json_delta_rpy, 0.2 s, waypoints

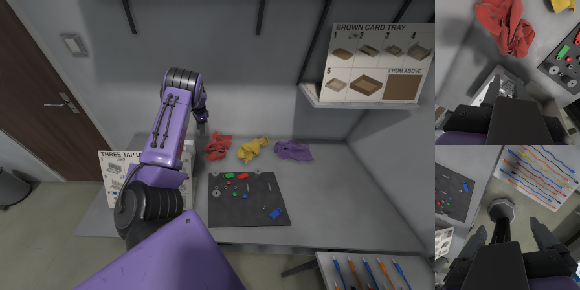R 393 -162 493, 0 0 -100, 0 -100 0, 94. L 433 665 219, 0 0 -100, -20 -98 0, 32. Base. Head 53 45. Camera 99 65 783, 42 56 -71, 80 -60 0

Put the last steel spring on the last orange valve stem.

{"right": {"position": {"x": -0.3, "y": -0.3, "z": 0.4}}, "left": {"position": {"x": 16.9, "y": -124.8, "z": -21.4}, "rotation": {"roll": 0.1, "pitch": 0.1, "yaw": -23.7}}, "base": {"forward": 0.1, "left": -0.1, "turn_left": 0.0}}
